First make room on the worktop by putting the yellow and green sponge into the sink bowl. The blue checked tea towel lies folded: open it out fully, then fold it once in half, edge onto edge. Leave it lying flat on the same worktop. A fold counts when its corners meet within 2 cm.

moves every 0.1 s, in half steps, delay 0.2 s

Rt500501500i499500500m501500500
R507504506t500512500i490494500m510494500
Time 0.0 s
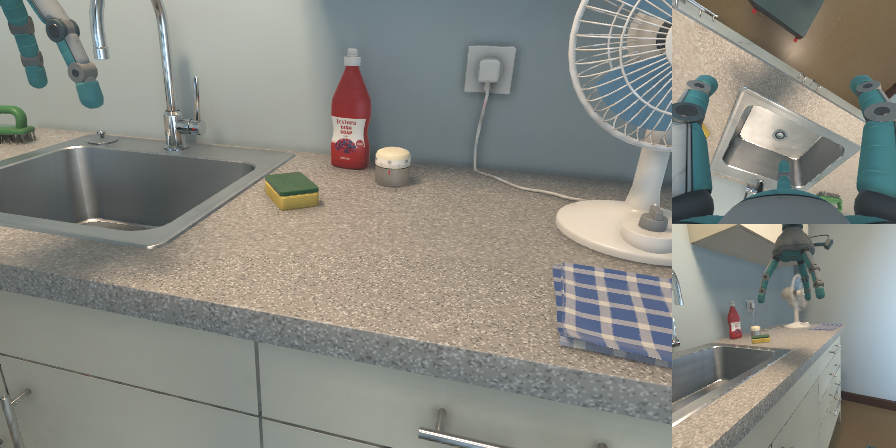C523 R414520389500600500404500529185t500394679i591553679m409553679e424440283

R519508515
R535514526t500510499i491495499m509495499
R548518538t500507499i491495499m509495499
R560524547t500506500i490494500m510494500
R569528553t500506500i490494500m510494500
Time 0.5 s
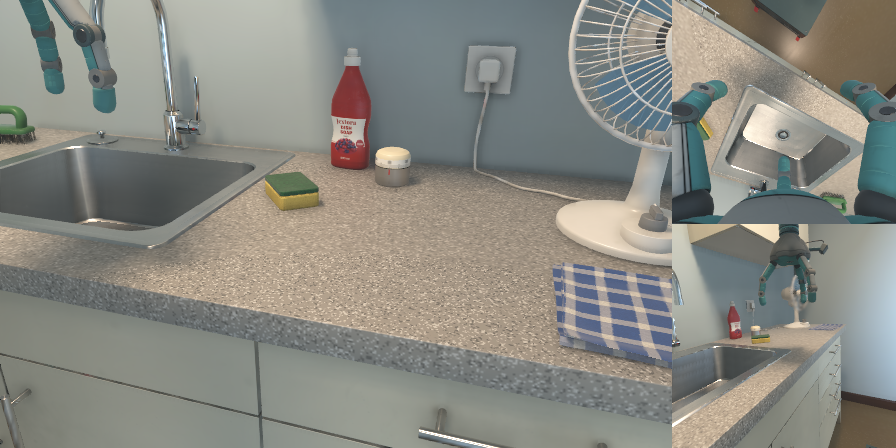C523 R421523395500600500404500529161t500409679i578545679m422545679e424441289

R574530557t500506500i489494500m511494500
R577532560t500507500i490494500m510494500
R577532560t500508500i496497500m504497500
R576530557t500509500i496497500m504497500
R571526554502508499500t500509500i497498500m503498500
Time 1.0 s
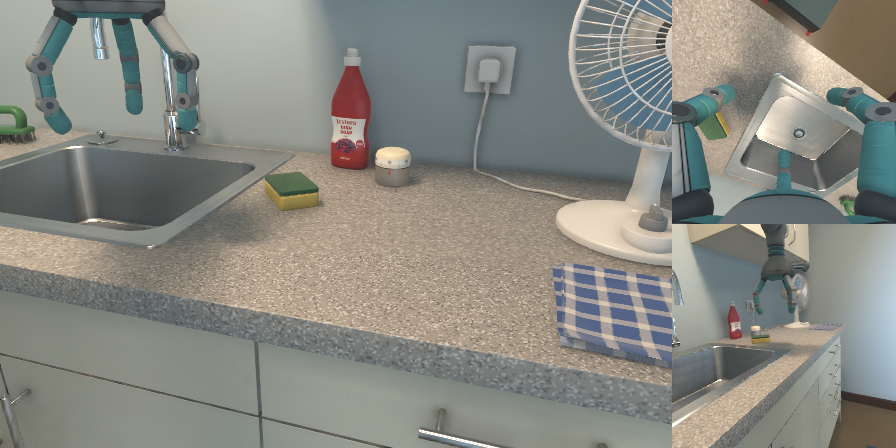C523 R442532411499600499404500529131t500420679i563536679m437536679e427446307

R560524547502520499500t500498500i498499500m502499500
R551520541501528498500t500506500i487493499m513493499
R548518536501532498500t500503500i499500500m501500500
R547520535502534499500t500505500
R548520536502534499500
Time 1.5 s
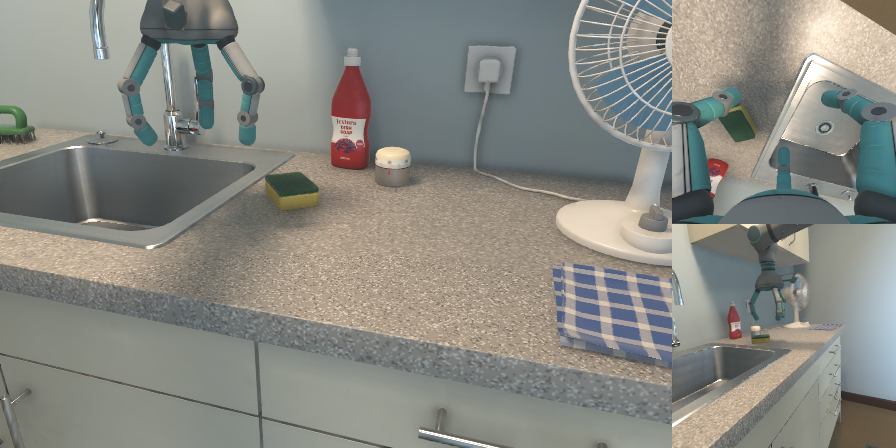C523 R458538424500600499412500547112t500429679i555531678m445532678e432454322

R547518535500534500500
R547518535500534500500
R548518536502534499500
R548518536502534499500
R547518535502534501500
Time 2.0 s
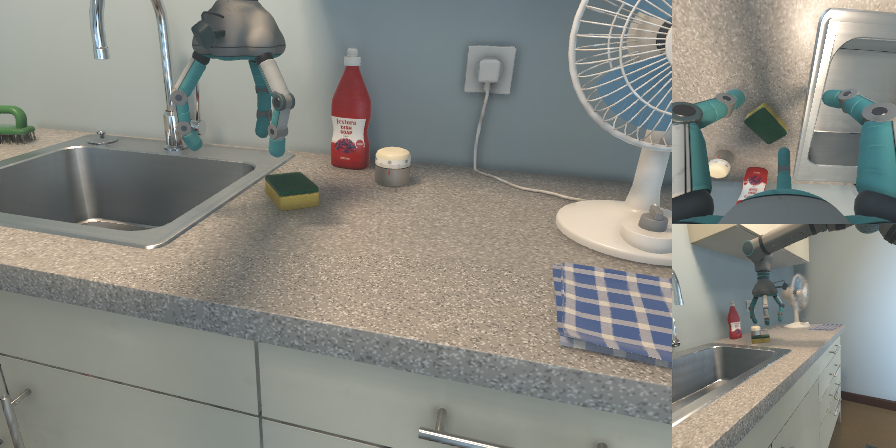C523 R472544434500600499432500573119t500430679i560535679m440535679e437463333

R545518533500532500500
R542516530501528498500
R533514525502524499500
R526508519502518501500
R517506513500512500500
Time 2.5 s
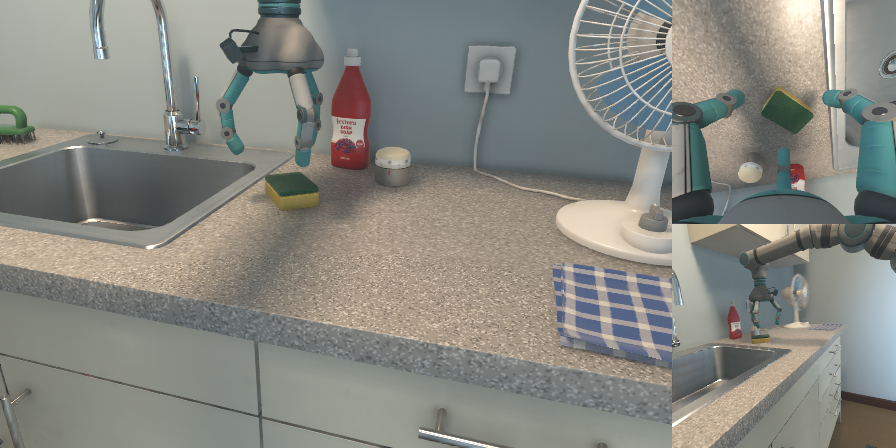C523 R484548442500600500456500590119t500430679i560535679m440535679e443474343

R509504506
R503500503
hold
hold
R498502499t500501500i499499500m501499500
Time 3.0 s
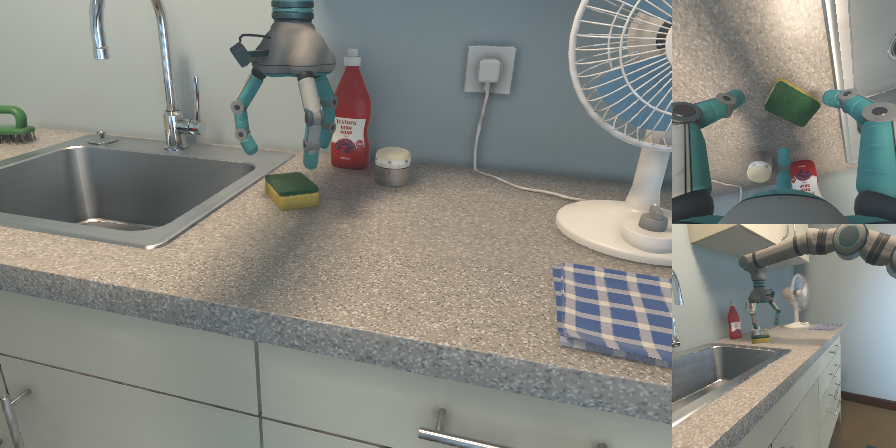C523 R486549444500600500461500592119t500430679i560535679m440535679e445478346

R498514501t500502500i497498500m503498500
R497526503t500505500i493496500m507496500
R495540505t500505500i496498500m504498500
R494548507t500505500i496498500m504498500
R497550503t500505500i497498500m503498500
R499546502t500502500i497498500m503498500
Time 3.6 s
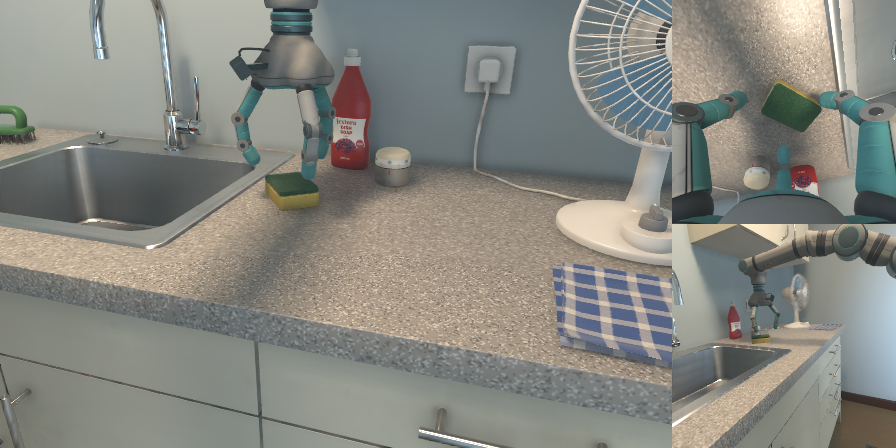C523 R485556445500600499461500592108t500435679i555532679m445532679e444480347

R500536500t500505499i492495499m508495499
R500526500t500502500i498499500m502499500
R500512500i501501500m499501500
hold
R500498500m498501500
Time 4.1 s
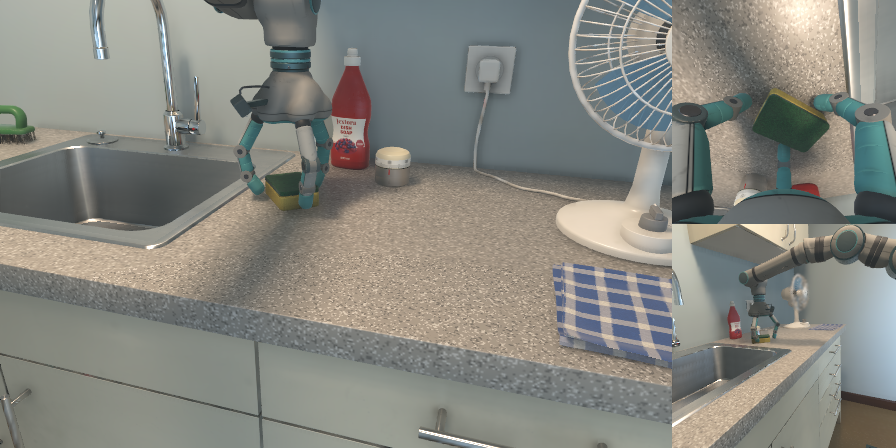C523 R485567446500600500461500592095t500441679i549528679m451528679e444481348

Rt500506500i495497500m505497500
Rt500512500i490494500m510494500
Rt500512500i490494500m510494500
Rt500512500i490494500m510494500
Rt500512500i490494500m510494500
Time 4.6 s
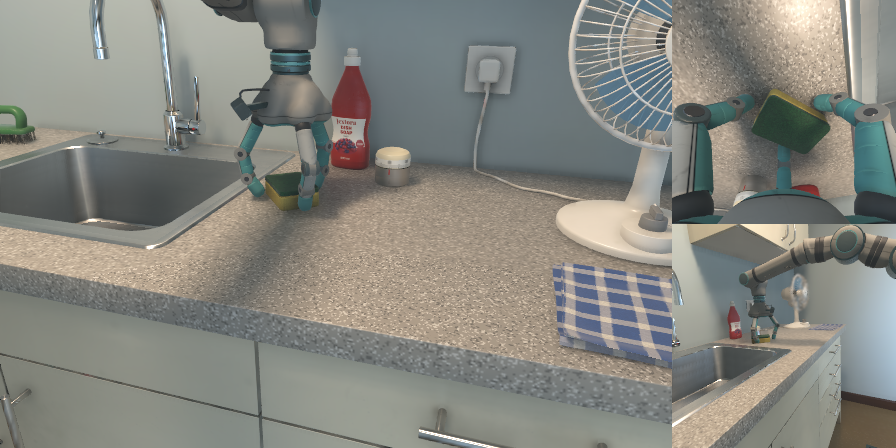C523 R485567446500600500461500592084t500449679i545526679m455526679e444481348

Rt500502499i497498499m503498499
Rt500506498i492495498m508495498
Rt500510497i487493496m513493496
R500496500
R500482500
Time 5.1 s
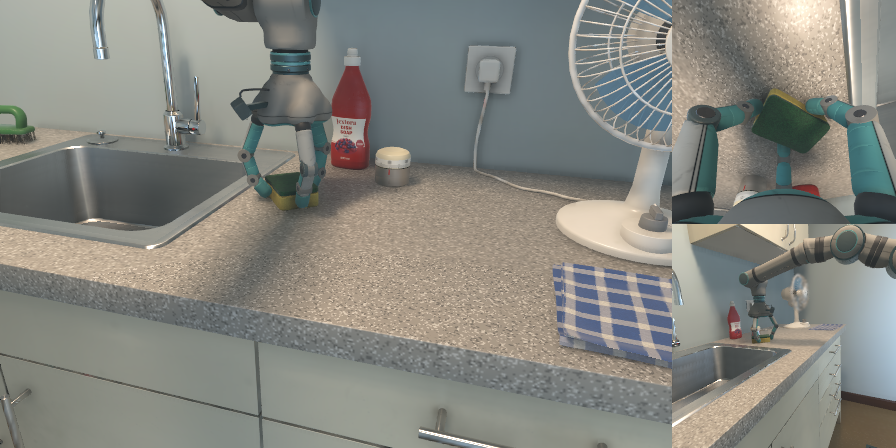C523 R485567446500600500461500592066t500458678i537521679m463521679e444481348

R498464499t500507498i491495497m509495497
R486446498
R472438495t500507498i491495497m508495497
R459448491m508495497
R453466492
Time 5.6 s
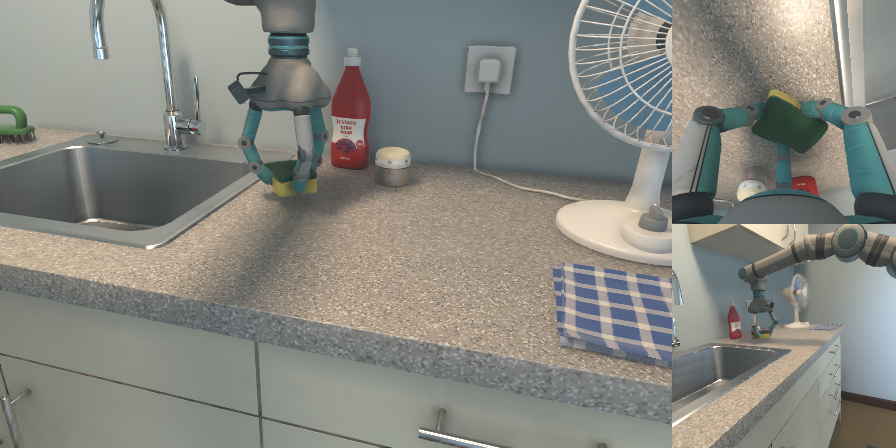C523 R483558445500600500461500592053t500464678i532518678m468518678e443477346

R466486495m509496497
R490496497m508496498
Rt500505499i494496498m507497498
Rt500504499i494497498m506497498
R498500501t500503500i495498499m504498499
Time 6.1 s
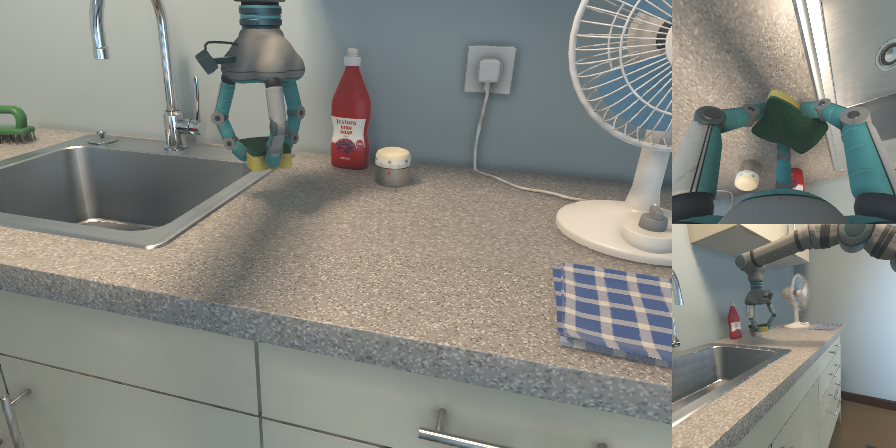C523 R475552444500600500461500592050t500465677i531517677m469517678e440473343

R483500502500508500500t500502499i497498499m503498499
R467500501500518500500t500502500i497499500m502499500
R454498502500526500500i498499500
R445498504500532500500t500502500m502499500
R439498504500534500500i497499499m503499499
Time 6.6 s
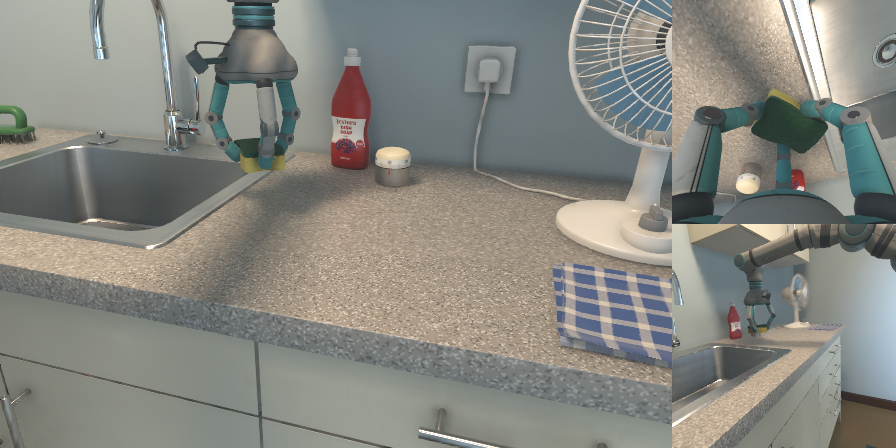C523 R470552444500600500470500595055t500463679i533519679m467519679e437472342

R437500504500534500500
R435500503500534500500i497498499m503498499
R435500502499534502500i497498499
R437498502501536502500t500502499m503498499
R437500504500536500500
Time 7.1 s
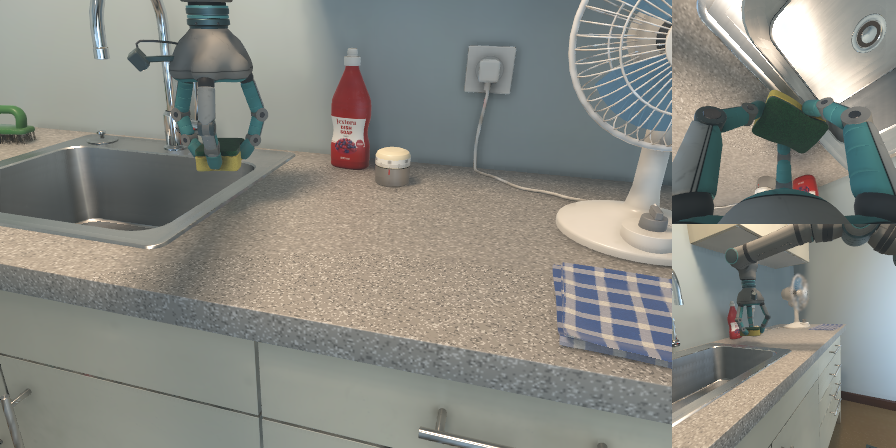C523 R452552445500600500503500600059t500463679i534520680m465520680e430470341

R439502504500534500500
R441506503499534502500
R446508502499536502500
R451514504500536500500
R456520503500534500500
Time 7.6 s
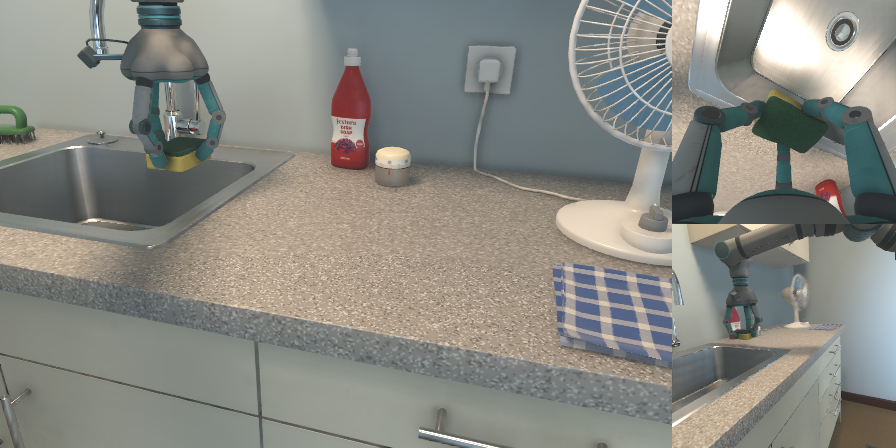C523 R436552446500600500537500593060t500462679i535520680m465520680e423470341

R460530502502532501500
R460554502502520501500m504498499
R462580502
R473598501
R489602501
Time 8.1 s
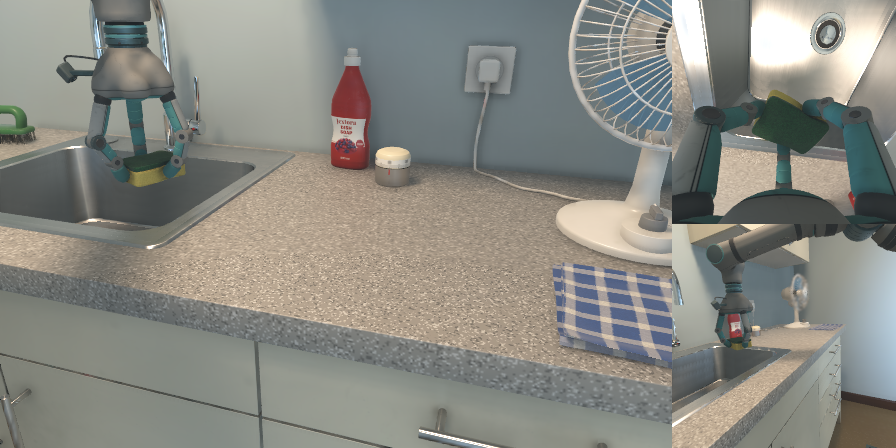C523 R424563447500600500560500580060t500462679i535520680m465520680e418473342

R498604501
R500604500
R500594500
R501584498
R500566500
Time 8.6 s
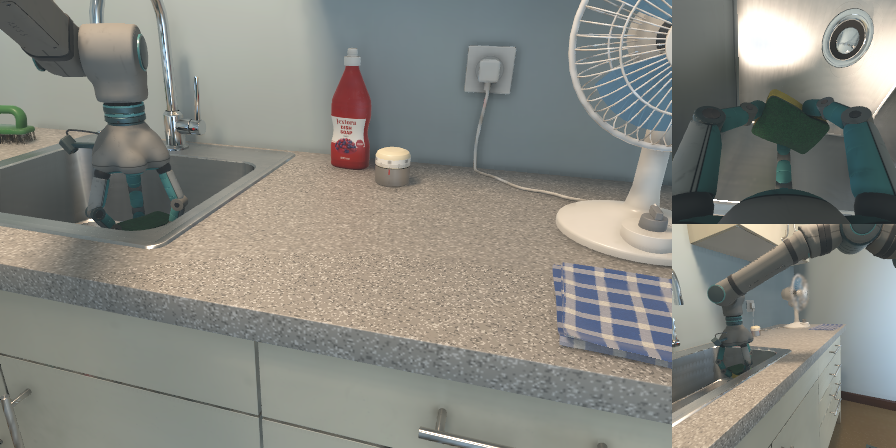C523 R421592447500600499560500580060t500462679i535520680m465520680e417483348

R500552500
R500540500
R501532498500500500500
R502516501t500497500i502501499m499501499
R502504501t500485500i511507500m489507500
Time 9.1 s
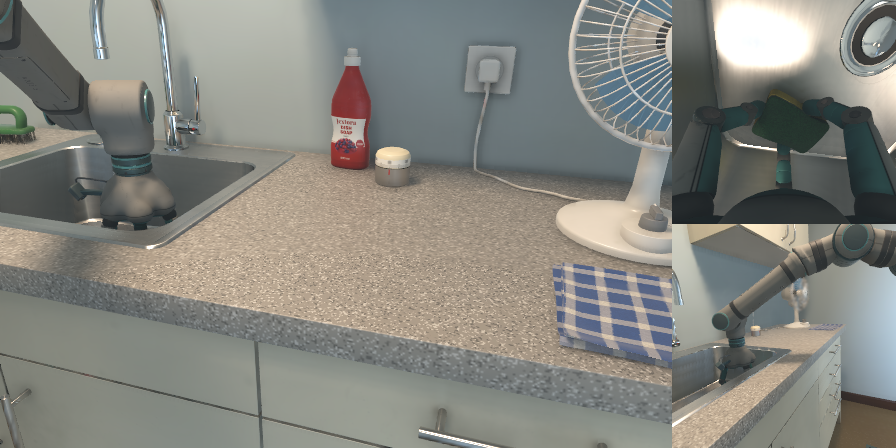C523 R421608447500600500560500580060t500462679i535520680m465520680e416490352

R500500500t500479499i517510499m483510499
Rt500482499i515509499m485509499
hold
Rt500497500i503502500m497502500
hold
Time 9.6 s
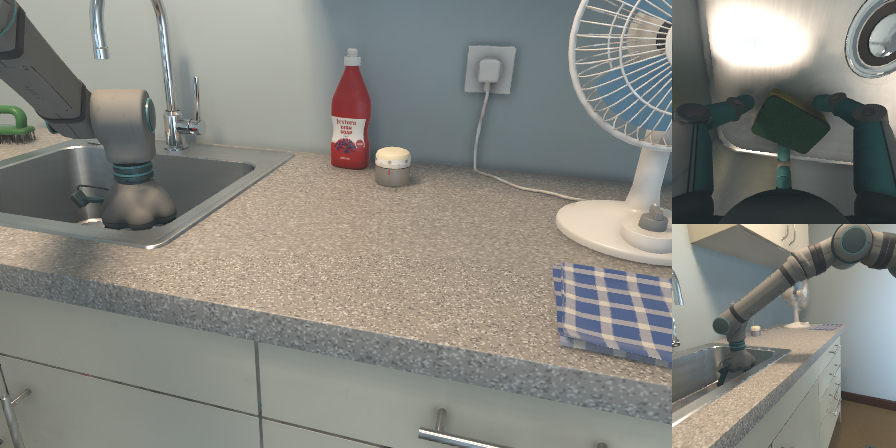C523 R421610447500600500560500580100t500439679i552530679m448530679e416490352

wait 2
R501484498
R501464498
R500442500
R499428498
R499410498
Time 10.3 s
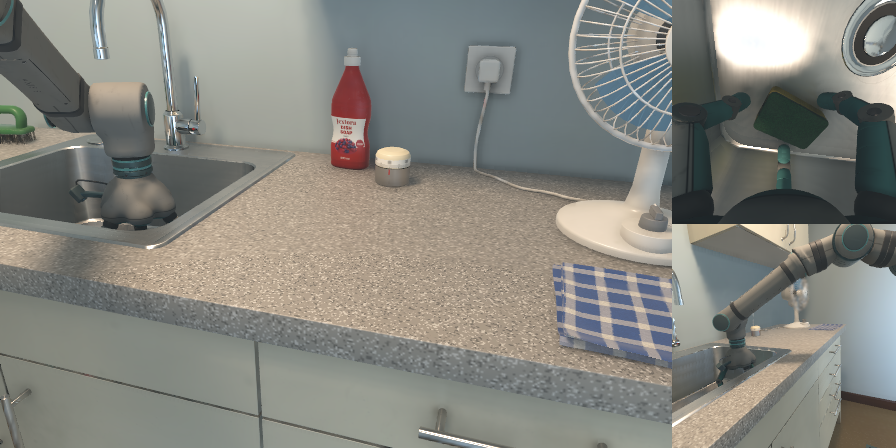C523 R421604447500600500560500580104t500438679i553531679m447531679e417486350

R499400498
R499396496
R500398494
R504396493
R513400489
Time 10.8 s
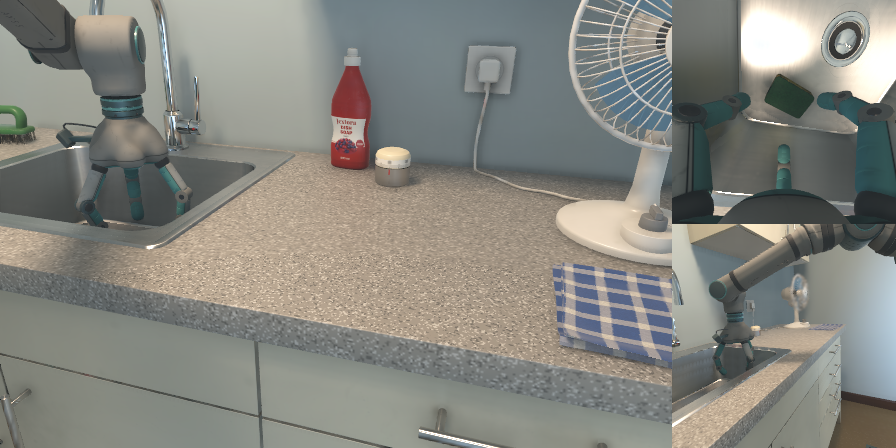C523 R421578446500600501560500580104t500438679i553531679m447531679e418474343

R533416478498492499500
R552434468498482499500t500499500i501500500m499501500
R569458458500474500500
R579476451498468499500i501501500
R586488448498468499500i501501500
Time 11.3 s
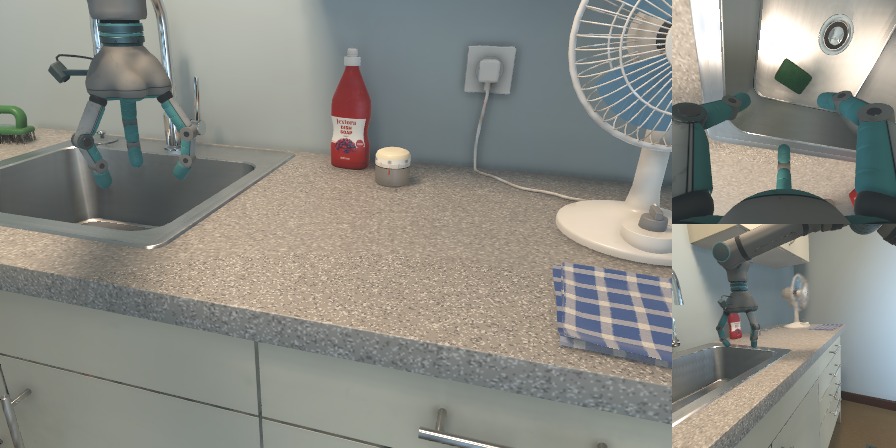C523 R429555440500600501552499586104t500438679i553531679m446531679e423463333

R590492449500468500500t500499500i501501500m499500500
R590494447498468499500
R589494447499470498500t500498500i502501500m498501500
R589494447499470498500t500499500
R590494447498468499500t500499500
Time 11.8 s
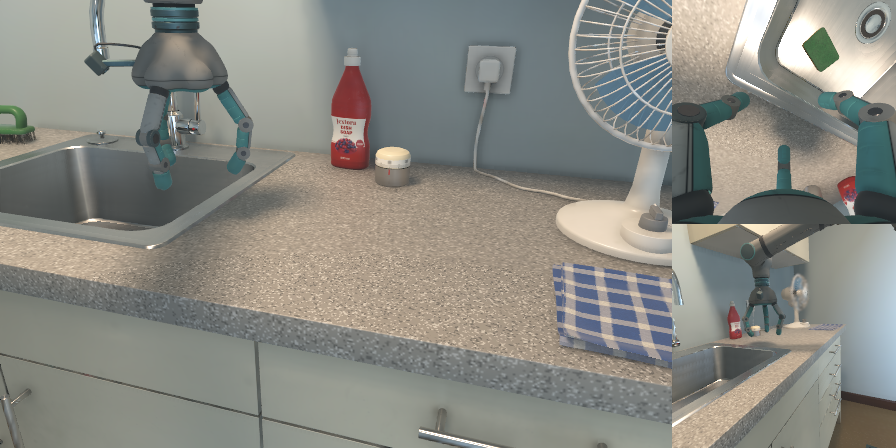C523 R454552425499600500523500597107t500437679i554532679m445531679e431455323

R590494447498468499500
R589494447499470498500t500499500m499501500
R589494447499470498500t500499500
R588492449501470498500t500498500i501501500m499501500
R589494447500468500500t500499500
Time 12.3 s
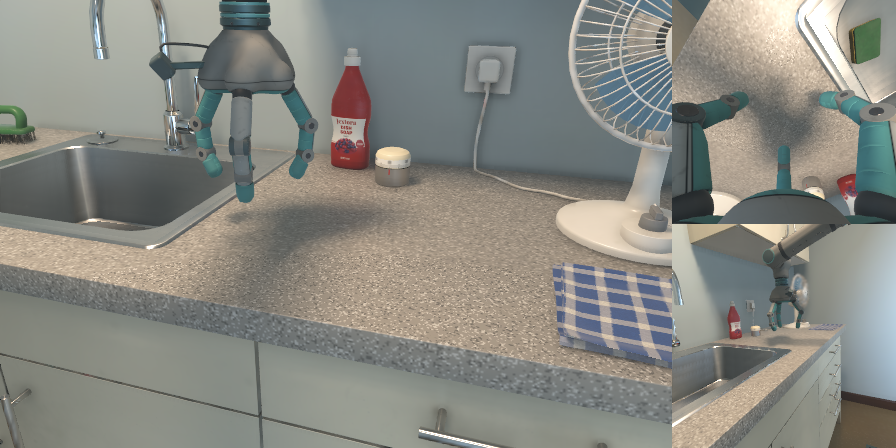C523 R479551410500600500492500600110t500435679i556532679m444533679e438452315

R590494447498468499500t500499500i502501500m499501500
R590496449499470498500
R590496449499470498500t500499500m498501500
R592496450499468498500t500499500m499500500
R591498452499468498500
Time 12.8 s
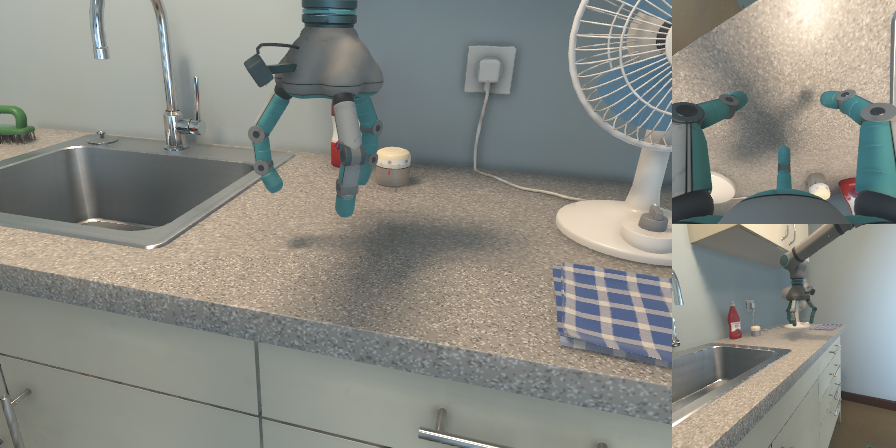C523 R504549396499600500462499593113t500434679i557533679m443533679e446451311

R593498454500472500500
R592500456500474500500
R594502459499472498500
R596504459499472498500
R595506461501474498500
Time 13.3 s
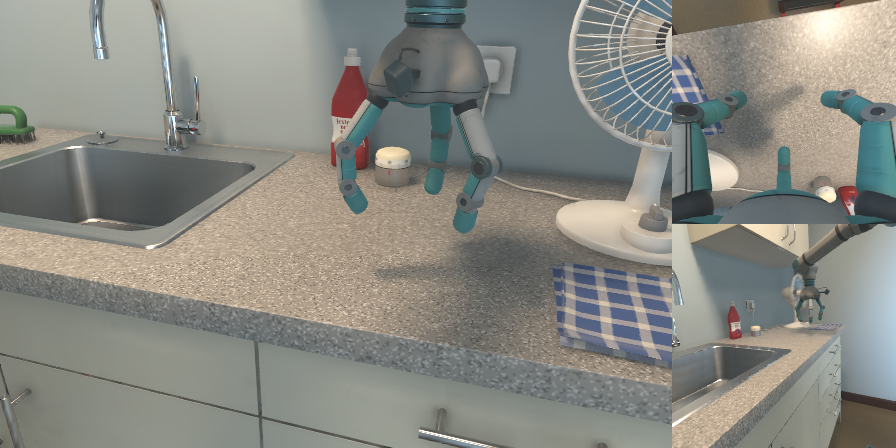C523 R530549383499600500437499578114t500433679i558533679m442533679e457454311

R597506464501474498500
R597506464499474498500
R597508462499474498500
R597506462501474498500
R597506464501474498500
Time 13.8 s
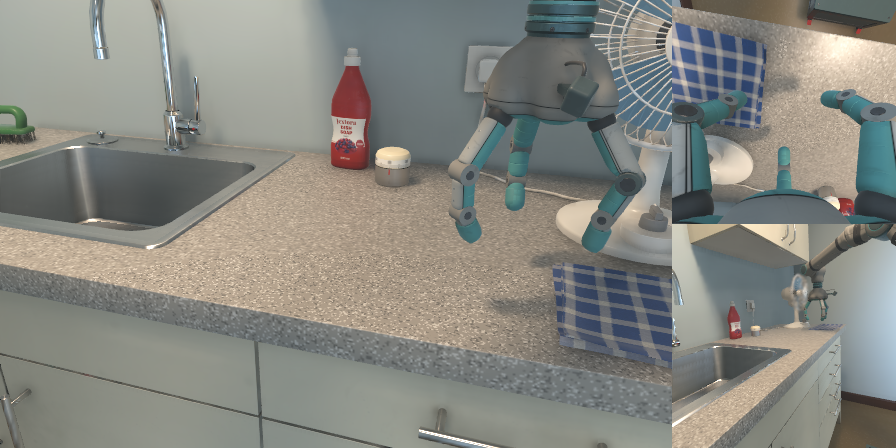C523 R558550372499600500419500559114t500433679i558533679m442533679e472463314

R594506465501474498500
R590506466500476500500
R579506469500480500500
R562506475501484498500
R544502483501488498500
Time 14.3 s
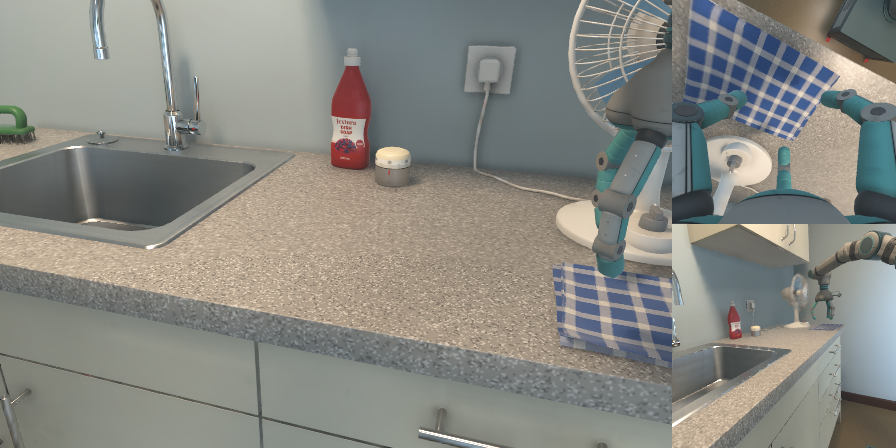C523 R584552362499600500407499537114t500433679i558533679m442533679e489479316

R530502489501492498500
hold
R504500499
hold
hold
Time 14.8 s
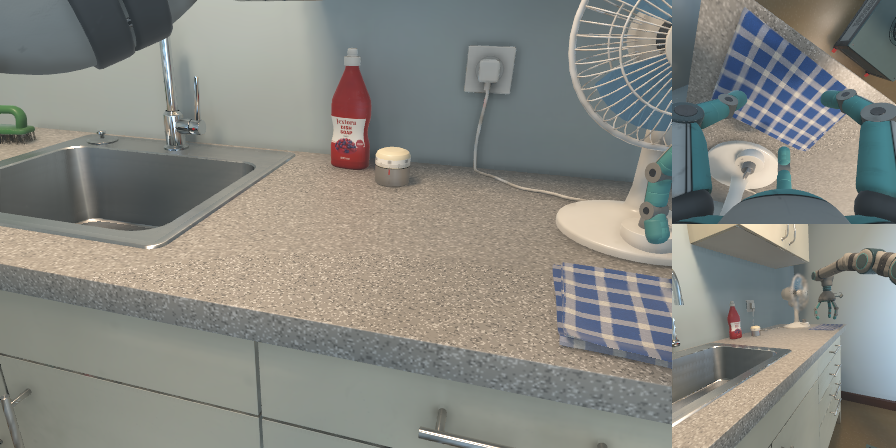C523 R592553358500600500404500529114t500433679i558533679m442533679e494486316

R498514501
R497532503
R495544505
R495544505
R497540503
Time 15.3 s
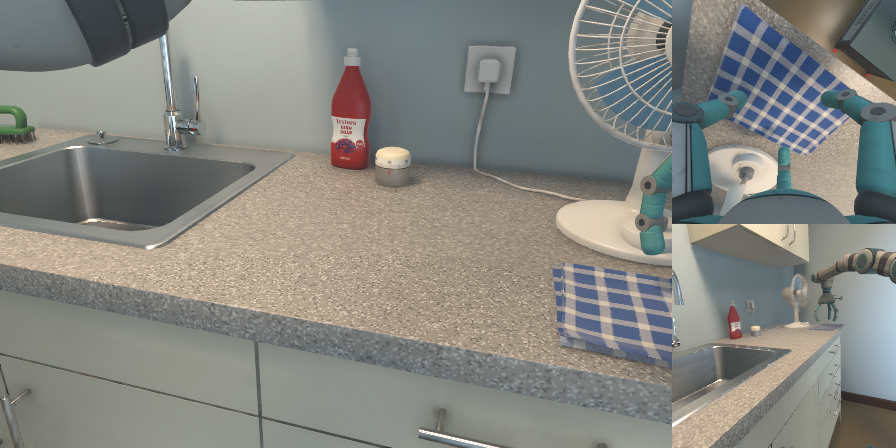C523 R592559359500600500404500529114t500433679i558533679m442533679e494486316

R500534500
R500528500
R500524500
R500514500
hold
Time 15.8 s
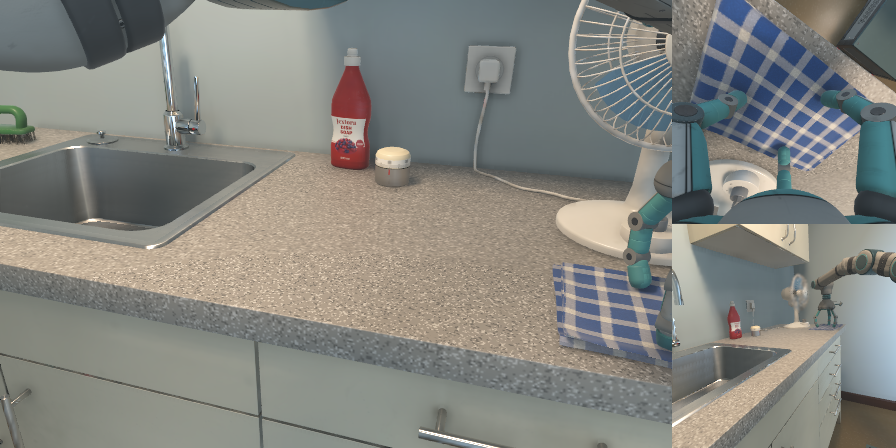C523 R592568360500600500404500529114t500433679i558533679m442534679e494487317

Rm499500500
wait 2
Rt500499500m499500500
R496510501
R484510506
R465510514500502500500
R446510525500504500500i500502501m499501500
R434510532498504499500
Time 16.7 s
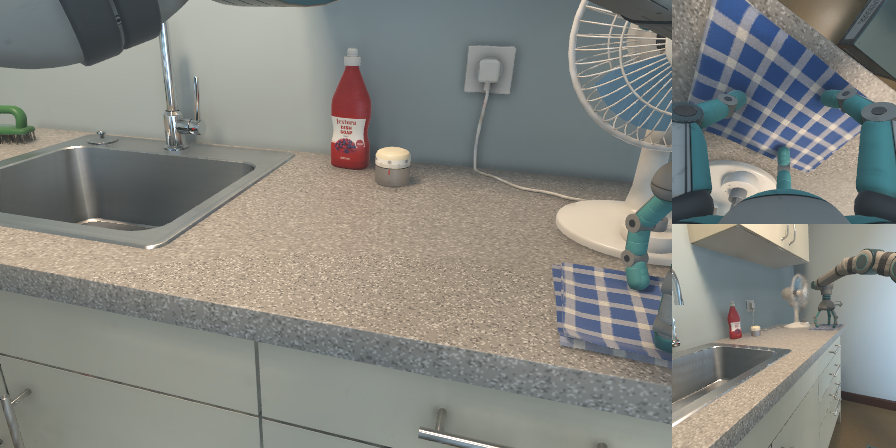C523 R590568360500600500404500529114t500432679i558532678m442533679e492484317

R434510532500512500500
R436510531500520500500t500501500i500503501
R445510529500526500500m498502501
R453510529500532500500
R455510528500536500500m498502501
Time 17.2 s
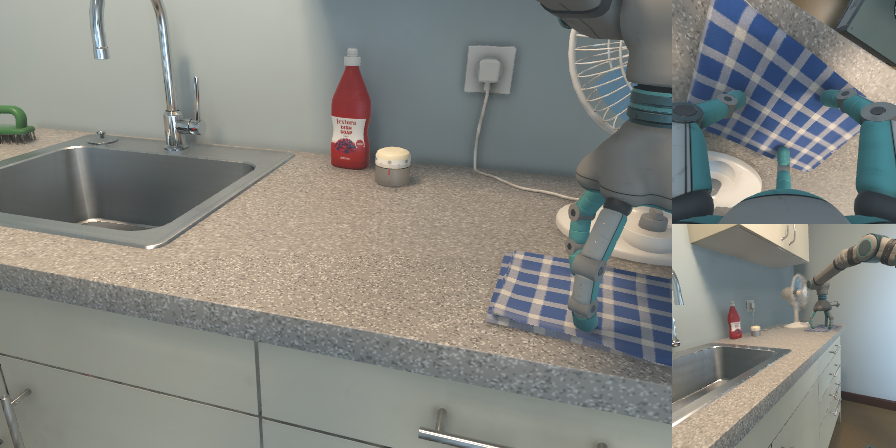C523 R573568368500600500409500541114t500432679i558532679m442533678e481474317

R457510528500536500500i501503501
R457510528500536500500
R458510526500536500500i501503501m499502500
R458510524500536500500
R464510519500536500500m499502500
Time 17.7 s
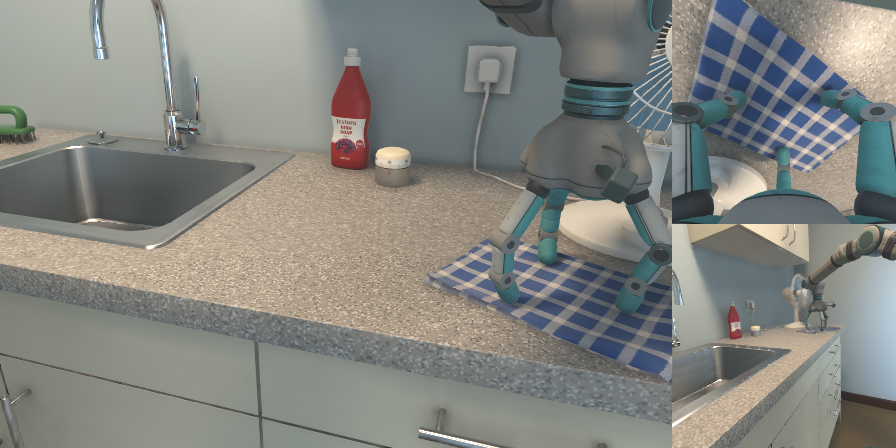C523 R562568376500600500427500569114t500433679i558533679m441533679e475470319

R472510513500534500500i502504500
R479510509500534500500
R481510507500536500500
R482510506498536499500
R482510506498536499500t500499500
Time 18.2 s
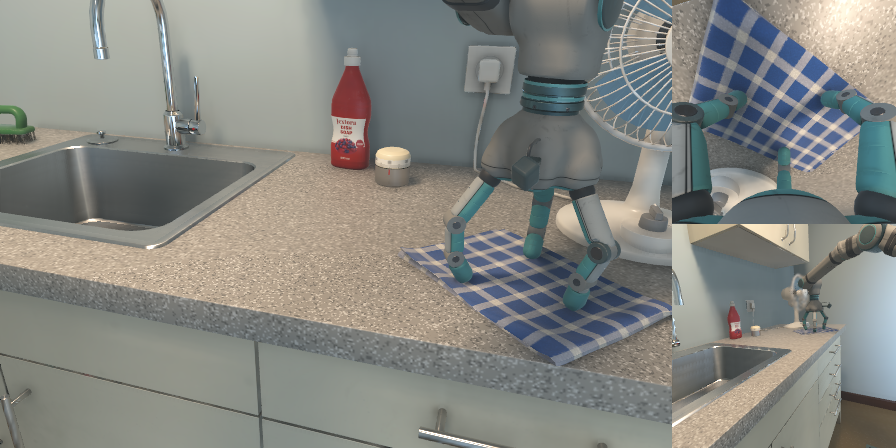C523 R555568380500600501454499589115t500433679i558534679m442535679e472468319

R482510506500536500500m499500500
R482510504498536499500i502502500m499499500
R482510504498536499500
R482510504500536500500t500498500m499499500
R482510504498536501500i503502501m499499500
